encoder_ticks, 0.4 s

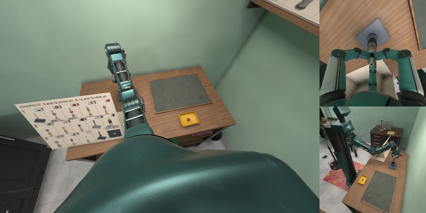R joints 0 53 77 11 -91 167, 668 23 979, 0 0 -100, -96 -29 0, 13, tips 0 -16 136, 11 6 135, -14 8 136. Torso joints 614. Base. Camera 97 -24 1494, 48 -19 -86, -36 -93 0
2047,2650,2921,2173,1017,3949,13,0,-16,136,11,6,135,-14,8,136,614,0,0,2048

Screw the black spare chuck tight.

2044,2655,2911,2169,1020,3949,14,0,-17,136,12,6,135,-15,8,136,614,0,0,2048
